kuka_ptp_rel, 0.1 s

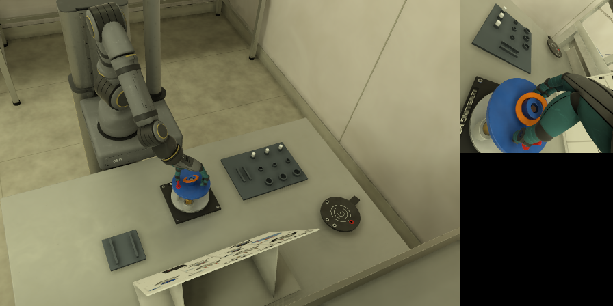R joints 71 4 78 133 52 33 -97, 392 127 96, 3 -1 -100, 49 87 1, 61, tips 12 2 105, 20 76 106, 6 76 105. Torso joints 539. Base. Camera 1074 -185 1085, -56 36 -75, 42 90 12

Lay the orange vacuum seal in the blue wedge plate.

PTP_REL {A1 0.31, A2 -0.50, A3 0.16, A4 -0.05, A5 0.45, A6 0.45, A7 -0.23}
GRIP(62.0)
